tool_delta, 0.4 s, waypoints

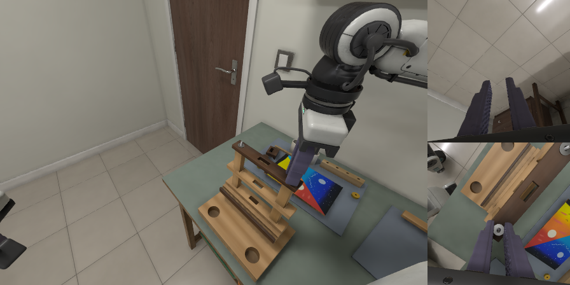R 170 294 243, 0 100 0, 34 0 94, 16. L -397 365 107, -43 89 13, -3 13 -99, 24. Base. Head -20 40. Camera 1378, 0 64 77, 100 0 0

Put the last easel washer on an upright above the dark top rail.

R500500506500500500495 L500500500 B500500500 E501500
